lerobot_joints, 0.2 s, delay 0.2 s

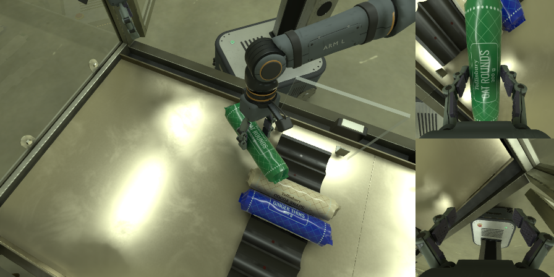R joints 60 -22 12 -3 -79 20, 580 42 166, -11 11 -99, -1 -99 -11, 106. L joints -18 55 97 37 -76 -71, 365 513 126, 4 26 -97, 99 15 8, 62. Torso joints 514. Camera 566 730 698, -13 -41 -90, -94 34 -1
{"right_j1.pos": 60.4, "right_j2.pos": -22.1, "right_j3.pos": 12.4, "right_j4.pos": -2.7, "right_j5.pos": -78.6, "right_j6.pos": 20.4, "right_grip.pos": 100, "left_j1.pos": -18.2, "left_j2.pos": 54.9, "left_j3.pos": 97.0, "left_j4.pos": 37.5, "left_j5.pos": -75.6, "left_j6.pos": -71.2, "left_grip.pos": 59, "t1.pos": 513.6}

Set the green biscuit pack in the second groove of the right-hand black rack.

{"right_j1.pos": 59.9, "right_j2.pos": -22.1, "right_j3.pos": 13.3, "right_j4.pos": -2.9, "right_j5.pos": -79.0, "right_j6.pos": 20.3, "right_grip.pos": 100, "left_j1.pos": -27.1, "left_j2.pos": 65.2, "left_j3.pos": 91.2, "left_j4.pos": 49.0, "left_j5.pos": -69.0, "left_j6.pos": -54.0, "left_grip.pos": 47, "t1.pos": 513.7}
